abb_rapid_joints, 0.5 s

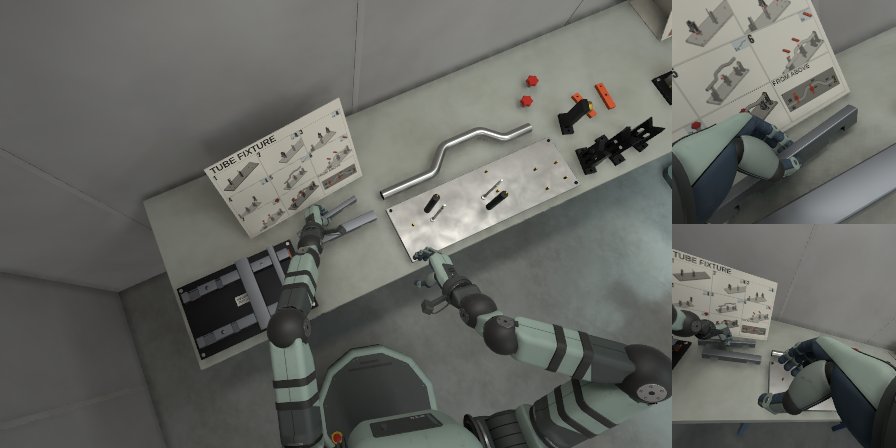R joints 153 40 58 130 53 0 22, 458 -101 300, 11 43 -89, 98 -21 1, 47, tips 12 10 105, 18 69 105, 3 69 106, -11 69 102. L joints 105 2 17 64 5 3 23, 703 91 37, 15 -45 -88, -94 -33 0, 10, tips 13 -26 104, 17 -49 105, 3 -48 105, -11 -47 102. Torso joints 751. Base. Camera 348 106 1258, 26 -3 -97, -16 -99 -1
T_ROB_R: MoveAbsJ [152.6,39.8,57.9,130.1,53.2,0.4,22.1], vmax, fine, tool0;
T_ROB_R: g_MoveTo 46.6;
T_ROB_R: Set_thumb [12.2,9.6,104.5];
T_ROB_R: Set_index [17.7,68.9,105.1];
T_ROB_R: Set_middle [3.2,68.7,105.6];
T_ROB_R: Set_ring [-10.6,68.8,102.5];
T_ROB_L: MoveAbsJ [104.8,1.5,16.8,63.9,4.6,3.3,23.4], vmax, fine, tool0;
T_ROB_L: g_MoveTo 10.0;
T_ROB_L: Set_thumb [13.4,-25.8,104.2];
T_ROB_L: Set_index [17.2,-48.9,105.3];
T_ROB_L: Set_middle [2.9,-48.0,105.0];
T_ROB_L: Set_ring [-10.5,-46.7,102.2];
Set_torso [751.4];
Set_base [0.0,0.0,0.0];

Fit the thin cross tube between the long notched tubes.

T_ROB_R: MoveAbsJ [152.6,39.7,57.9,130.1,53.2,0.4,22.1], vmax, fine, tool0;
T_ROB_R: g_MoveTo 46.8;
T_ROB_R: Set_thumb [12.4,9.7,104.5];
T_ROB_R: Set_ring [-10.5,68.6,102.5];
T_ROB_L: MoveAbsJ [122.1,5.4,19.6,86.0,20.7,10.0,38.4], vmax, fine, tool0;
T_ROB_L: g_MoveTo 0.0;
T_ROB_L: Set_thumb [14.3,-42.0,99.0];
T_ROB_L: Set_index [16.8,-38.5,101.4];
T_ROB_L: Set_middle [3.3,-43.5,103.1];
T_ROB_L: Set_ring [-10.2,-44.3,101.4];
Set_base [-0.1,0.1,0.0];
